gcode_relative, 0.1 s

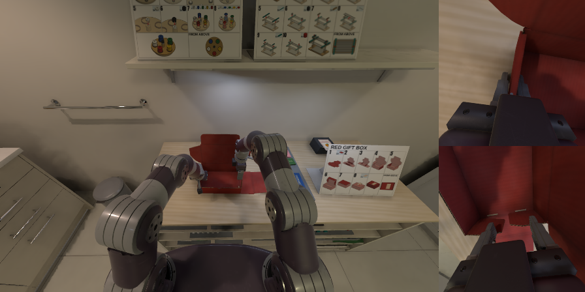R 543 -120 88, 3 -1 -100, 100 1 3, 70. L 544 115 29, 44 4 -90, -2 -100 -5, 18. Base. Camera 23 0 801, 72 0 -69, -1 -100 0

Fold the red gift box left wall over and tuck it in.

T1 G91 G1 X0.0 Y0.0 Z0.0 A0.0 B0.0 C0.0 S70.1
T2 G91 G1 X-0.2 Y0.1 Z1.0 A0.0 B0.0 C0.0 S9.6
